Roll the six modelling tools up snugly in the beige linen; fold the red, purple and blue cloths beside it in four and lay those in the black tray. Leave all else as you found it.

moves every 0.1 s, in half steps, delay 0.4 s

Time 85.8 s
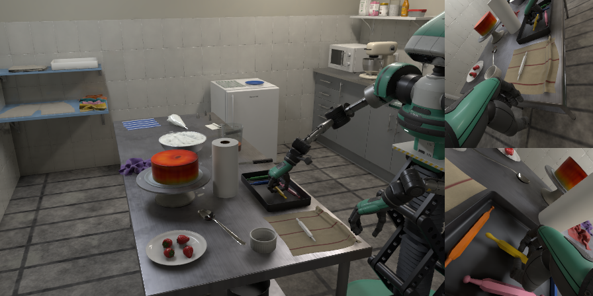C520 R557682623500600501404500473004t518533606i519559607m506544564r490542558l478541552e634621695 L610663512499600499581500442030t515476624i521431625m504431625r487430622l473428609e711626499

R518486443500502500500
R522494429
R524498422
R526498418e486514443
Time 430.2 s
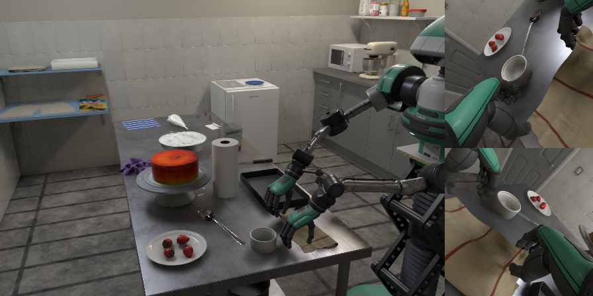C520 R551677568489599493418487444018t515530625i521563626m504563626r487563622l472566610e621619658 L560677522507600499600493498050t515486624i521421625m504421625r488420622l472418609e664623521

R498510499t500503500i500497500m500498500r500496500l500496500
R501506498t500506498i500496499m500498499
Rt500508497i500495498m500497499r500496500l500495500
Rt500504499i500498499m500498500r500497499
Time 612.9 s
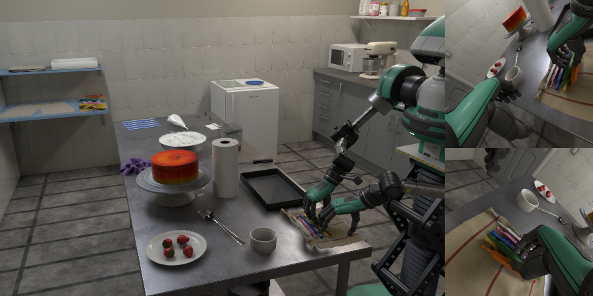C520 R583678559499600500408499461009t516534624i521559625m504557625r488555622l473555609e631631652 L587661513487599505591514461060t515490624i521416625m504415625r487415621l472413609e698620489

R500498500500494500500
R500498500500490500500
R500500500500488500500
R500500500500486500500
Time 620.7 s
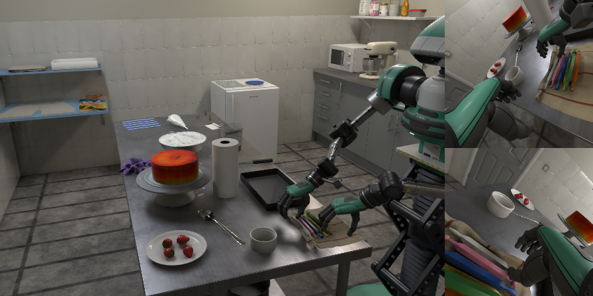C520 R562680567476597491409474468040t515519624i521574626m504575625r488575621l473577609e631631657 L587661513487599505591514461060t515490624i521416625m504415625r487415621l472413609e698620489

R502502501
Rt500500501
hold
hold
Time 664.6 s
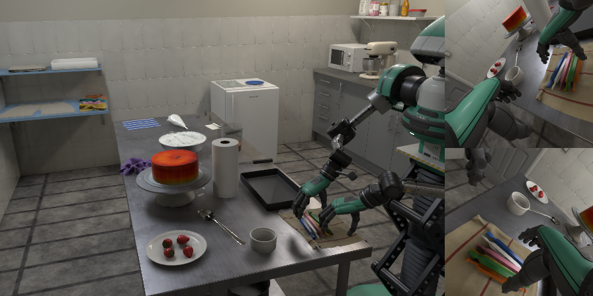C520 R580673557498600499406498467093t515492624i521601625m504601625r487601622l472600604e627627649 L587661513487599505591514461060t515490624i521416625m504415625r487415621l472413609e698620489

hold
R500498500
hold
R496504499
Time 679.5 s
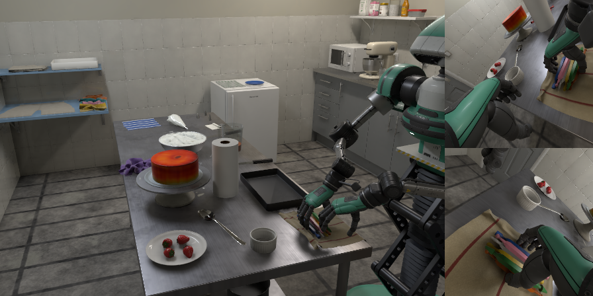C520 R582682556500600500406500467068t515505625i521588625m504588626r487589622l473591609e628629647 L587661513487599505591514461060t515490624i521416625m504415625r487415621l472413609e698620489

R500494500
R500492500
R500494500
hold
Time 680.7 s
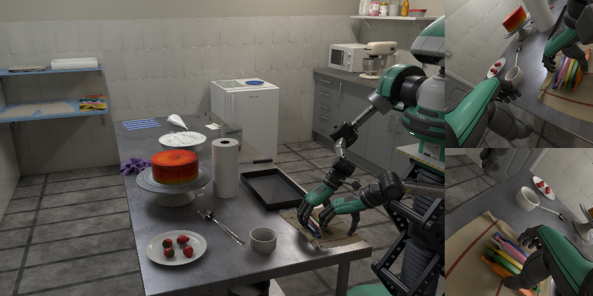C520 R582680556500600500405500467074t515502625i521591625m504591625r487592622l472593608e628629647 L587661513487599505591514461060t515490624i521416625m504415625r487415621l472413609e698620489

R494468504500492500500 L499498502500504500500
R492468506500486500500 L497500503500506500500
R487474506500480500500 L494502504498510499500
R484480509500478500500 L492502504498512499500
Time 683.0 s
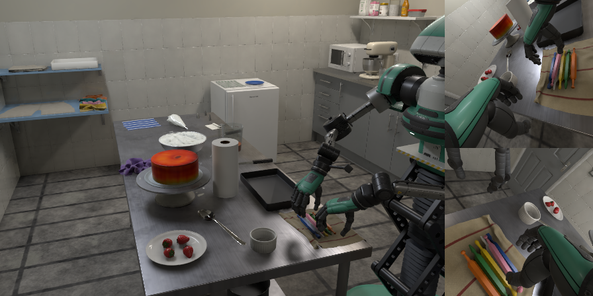C520 R574670560500600501424501435050t515513625i521578625m504578626r487579622l472580609e622622656 L584663515490599505582511444047t515484624i521423625m504422625r487423622l472421609e690620491

R478494515500468500500i500499500m500499500 L488504511497518497500t500492499i500504500m500501500
R478494514498468499500t500505500i500499500m500499500 L488504511499518497500t500499500i500501500
R478494514498466499500t500501500 L487504508499518497500t500501500
R478494514500466500500t500502500i500498500m500499500 L488504509497518497500
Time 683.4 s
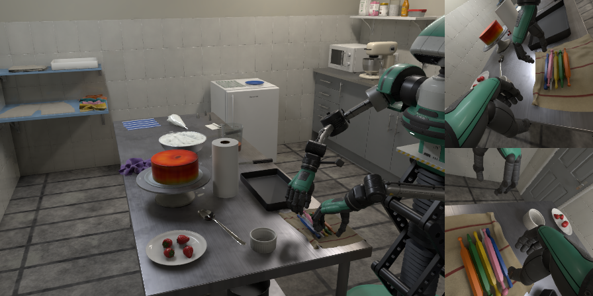C520 R569669563500600501446501416038t515519624i521572625m504573625r487573622l472575609e620617659 L582664517494600505573508432037t515479624i521427625m504426625r487427622l472425609e685619494

R479496512500466500500t500499500i500501500 L489506507496518499500i500499500
R481498512500466500500i500501500 L488506509498518499500
R483502513500466500500 L490508509498518499500
R483504513500466500500 L490508509496518499500
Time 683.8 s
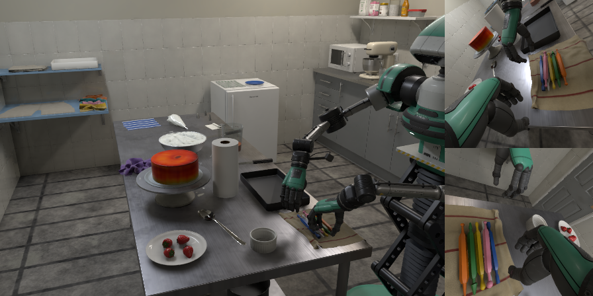C520 R565668566500600500464501407035t515522624i521571625m504572625r487573622l472575609e618614659 L580665519496600504565506424035t515478624i521428625m504427625r487427622l472425609e678617498

R483506513500466500500m500501500 L491510507496518499500
R481506512500466500500 L490508509496516499500
R481506512500466500500 L490510509498516499500
R482504510499466502500 L490508509499516497500
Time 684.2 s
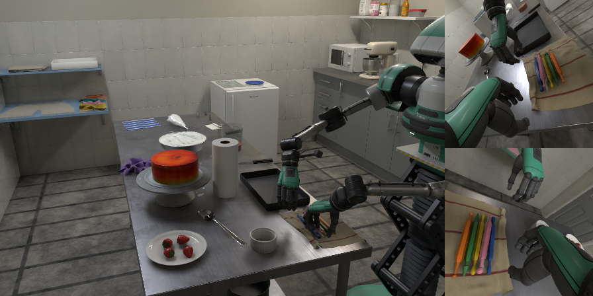C520 R561668568501600500488500401036t515521624i521572625m504572625r487573622l472575609e617613654 L578667521497600503554504416036t515479624i521428625m504427625r487427622l472425609e672615502

R483506511499466502500 L490510511497518497500
R483506511500468500500 L490508511496518499500
R485504512500474500500 L493506508498514499500
R491502507502480501500 L494504504498508499500
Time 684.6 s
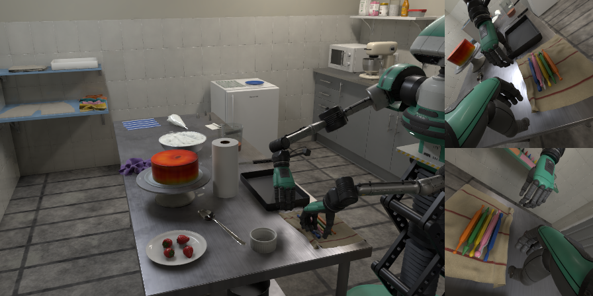C520 R557670571500600500513500401036t515521624i521572625m504573625r487573622l472575609e615610645 L576669523499600502543502410036t515479624i521428625m504427625r487427622l472425609e665613507

L497502503498504499500
hold
R501500504
R499500502500500500500
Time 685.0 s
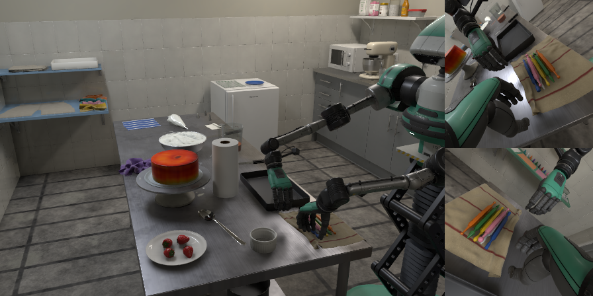C520 R554671573500600500532500405036t515521624i521572625m504573625r487573622l472575609e614603631 L574671524500600500534500406036t515479624i521428625m504427625r487427622l472425609e659609512

R499500502
hold
hold
R503498497500506500500t500502500i500498500m500497500r500497500l500497500
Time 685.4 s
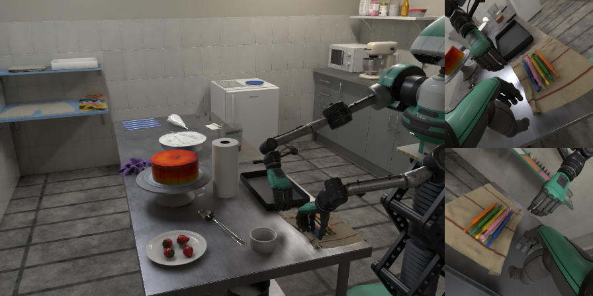C520 R554671573500600500533500406036t515521624i521572625m504573625r487573622l472575609e614602630 L574671525500600499533499406036t515479624i521428625m504427625r487427622l472425609e659608513

R508498496500514500500t500504500i500496500m500495500r500495500l500495500
R516498497500524500500t500504500i500496500m500495500r500495500l500495500
R523494495500530500500t500504500i500496500m500496500
R525492494500534500500t500501500i500499500m500499500l500498500e508528581
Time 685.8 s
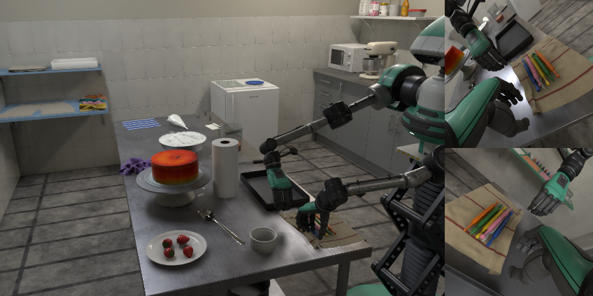C520 R554671573500600500531500405034t515522624i521571625m504571625r487571622l472573609e614603631 L574671524500600499533499406036t515479624i521428625m504427625r487427622l472425609e659608513

R525492494499534502500t500503500i500498500m500499500e508518568
R526494492498534499500t500499500i501500500e508514556
R524494491498534499500t500503500i500498500m500498500
R523496493500534500500t500501500i500499500m500499500
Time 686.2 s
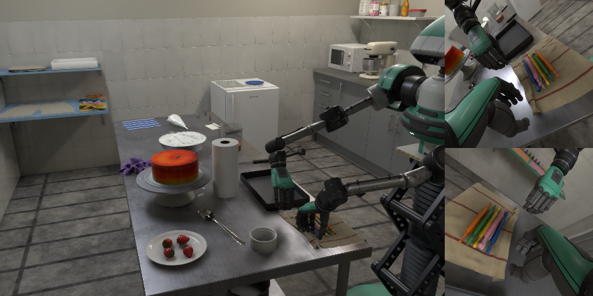C520 R558670572500600501512501401026t515526624i521567625m504567625r488567622l472569609e615611648 L574671525500600499533499406036t515479624i521428625m504427625r487427622l472425609e659608513

R523494493500534500500t500504500i500498500
R523494493498534499500t500499500i500501500m500501500
R523494493498534499500t500499500i500501500
R529498491500534500500
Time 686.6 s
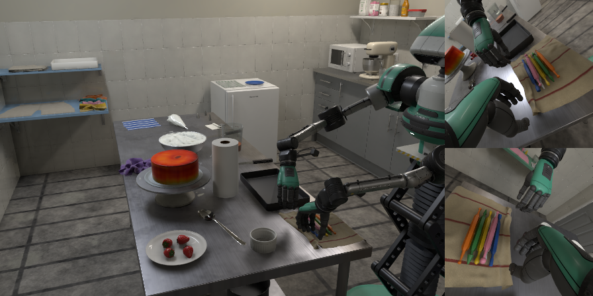C520 R563669570500600501487501401023t515528624i521566625m504566625r488567622l472569609e617613658 L574671524500600499533499406036t515479624i521428625m504427625r487427622l472425609e659608513

R529500491500534500500
R531502490500534500500
R531504490500534500500
R531502490500534500500
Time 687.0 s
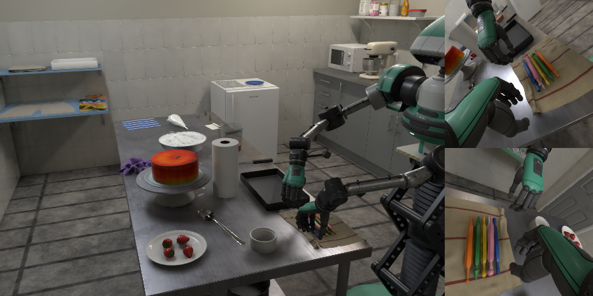C520 R568668569500600500463500407024t515527624i521567625m504566625r488567622l472569609e619614664 L574671524500600499533499406036t515479624i521428625m504427625r487427622l472425609e659608513

R533504490500534500500
R533504490500534500500
R536504489500534500500e508516488
R533502490500534500500
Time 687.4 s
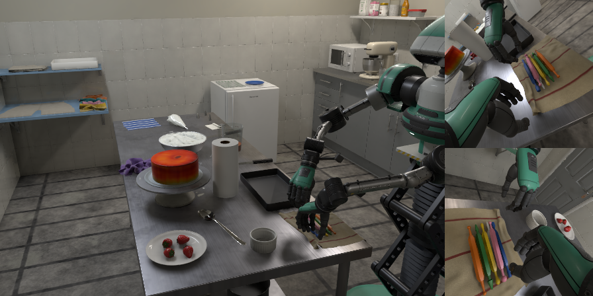C520 R575669567500600500442500419024t515527624i521567625m504566625r488567622l472569609e621617665 L574671524500600499533499406036t515479624i521428625m504427625r487427622l472425609e659608513

R532502492501534498500
R532502492501534498500
R535502491500534500500
R532508492502530501500
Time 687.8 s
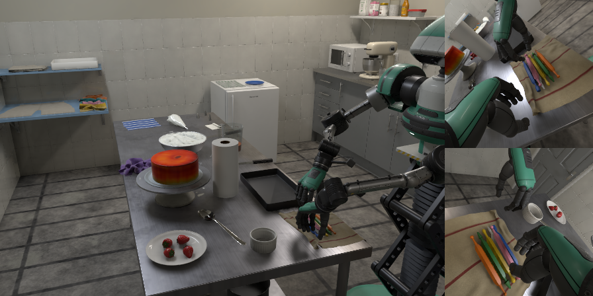C520 R582669565499600500424499436024t515527624i521567625m504566625r488567622l472569609e623621663 L574671524500600499533499406036t515479624i521428625m504427625r487427622l472425609e659608513

R528514493502526501500
R523520493502522501500
R523520495500518500500
R518516496500512500500
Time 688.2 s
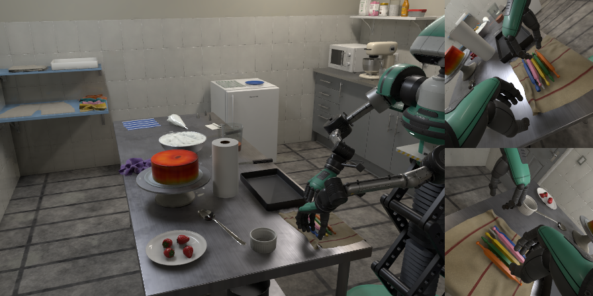C520 R588670563500600500410500456024t515527624i521567625m504566625r488567622l472569609e626626659 L574671524500600499533499406036t515479624i521428625m504427625r487427622l472425609e659608513

R513512498500510500500
hold
hold
R500500500
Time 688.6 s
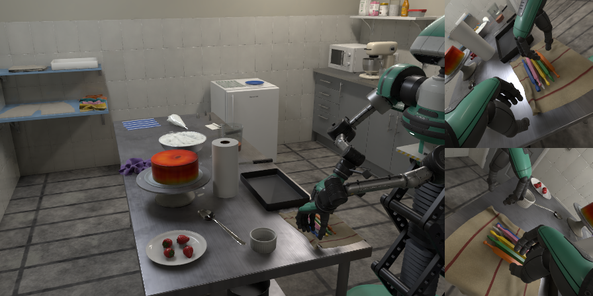C520 R593674562500600500405500468024t515527624i521567625m504566625r488567622l472569609e629629655 L574671524500600499533499406036t515479624i521428625m504427625r487427622l472425609e659608513

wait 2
R500504500
R499508502
R499512502
R499512502
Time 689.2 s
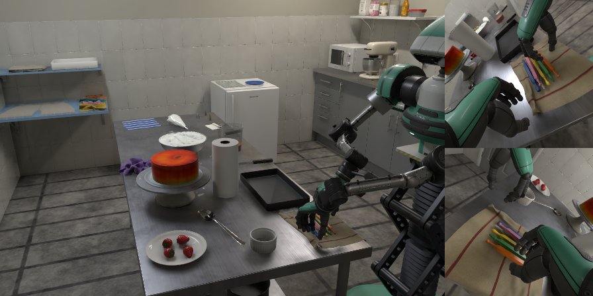C520 R594675562500600500404500470024t515527624i521567625m504566625r488567622l472569609e629630655 L574671524500600499533499406036t515479624i521428625m504427625r487427622l472425609e659608513

R500512500
R500510500
R500510500
R502510501
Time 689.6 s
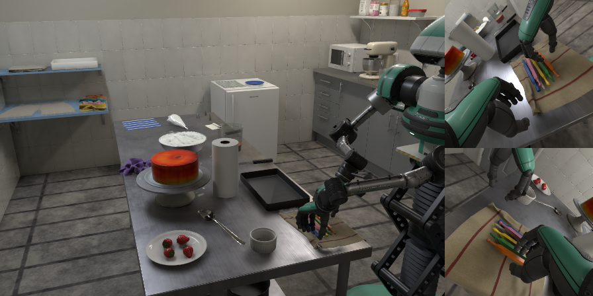C520 R594677562500600500404500470024t515527624i521567625m504566625r488567622l472569609e630630655 L574671524500600499533499406036t515479624i521428625m504427625r487427622l472425609e659608513

R502510501
R504510501
R504508501
R506508502e497496503
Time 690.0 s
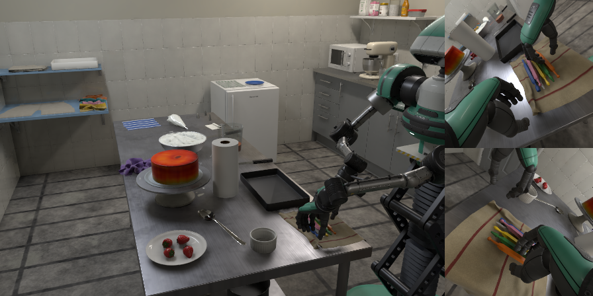C520 R594680562500600500404500470024t515527624i521567625m504566625r488567622l472569609e631631655 L574671524500600499533499406036t515479624i521428625m504427625r487427622l472425609e659608513

R503506503e497496503
R503506503 L500500500
R504508501
R498498499
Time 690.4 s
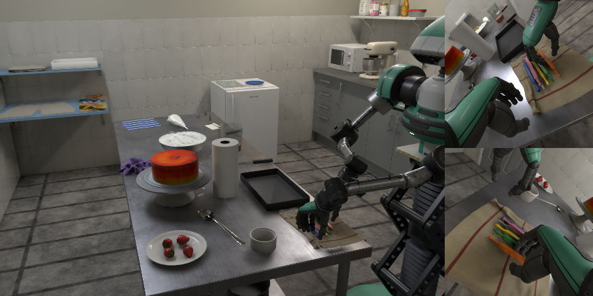C520 R594681562500600500404500470024t515527624i521567625m504566625r488567622l472569609e631631655 L574671524500600499533499406036t515479624i521428625m504427625r487427622l472425609e659608513

Rm500502501
hold
hold
hold
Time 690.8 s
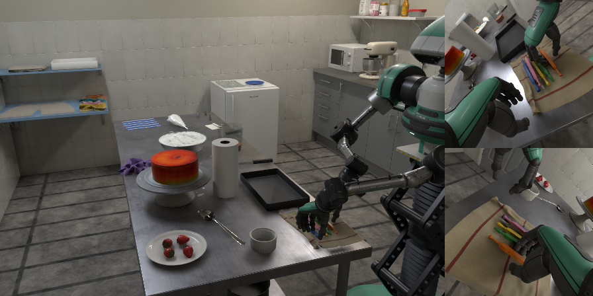C520 R595682563500600500404500470024t515527624i521567625m504566625r488567622l472569609e631631655 L574671524500600499533499406036t515479624i521428625m504427625r487427622l472425609e659608513

L500498500
Rm500500499
R500500500
R500502500500502500500
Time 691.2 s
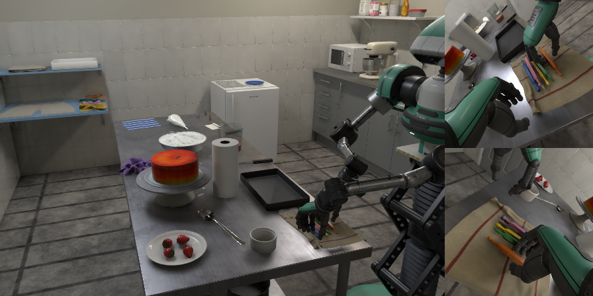C520 R594682563500600500404500470024t515527624i521567625m504567626r488567622l472569609e631631655 L574671524500600499533499406036t515479624i521428625m504427625r487427622l472425609e659608513

R502504501501504498500
R504504501501504498500m500500501
R504504501500504500500
hold
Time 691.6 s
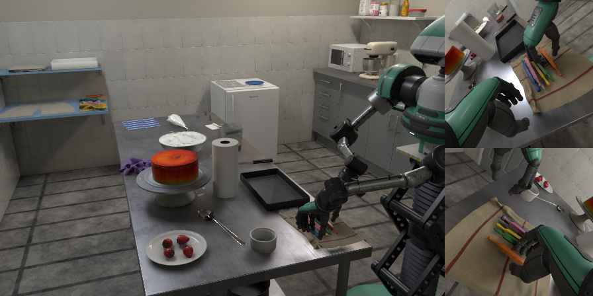C520 R594682562500600500404500471024t515527624i521567625m504567625r488567622l472569609e631631655 L574671524500600499533499406036t515479624i521428625m504427625r487427622l472425609e659608513

hold
hold
hold
R499508502501500498500t500504500i500496500m500496500r500495500l500495500
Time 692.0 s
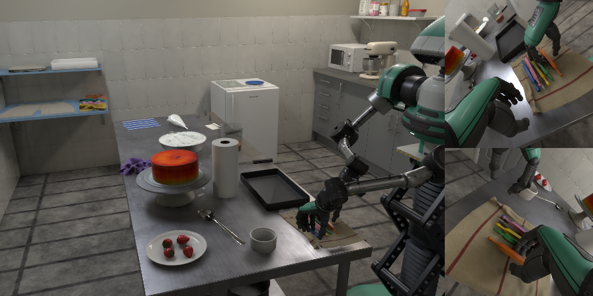C520 R595682562500600500404500473024t515527624i521567625m504565625r488567622l472569609e631631655 L574671524500600499533499406036t515479624i521428625m504427625r487427622l472425609e659608513

R499510502
Rt500504500i500496500m500496500r500494500l500495500
R498506499t500504500i500496500m500498501r500494500l500494500
Rt500504500i500496500m500498501r500494500l500494500
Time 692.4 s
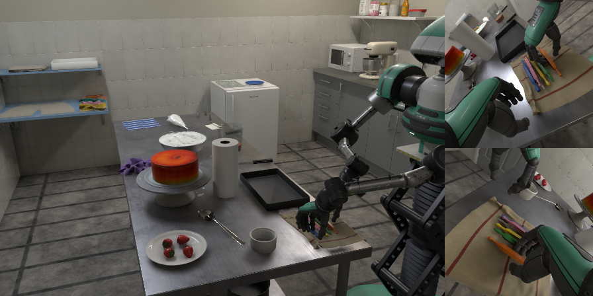C520 R595682562500600500404500473022t515528624i521565625m504564625r487566622l472568609e631631654 L574671524500600499533499406036t515479624i521428625m504427625r487427622l472425609e659608513

Rt500504500i500495500m500498501r500494500l501494500
R500506500t500499500i500495500m500502501r500494500l501494500
Rt500503499i500499499m500502500r500498500l500498500
Rt500508498i500498499m500501500
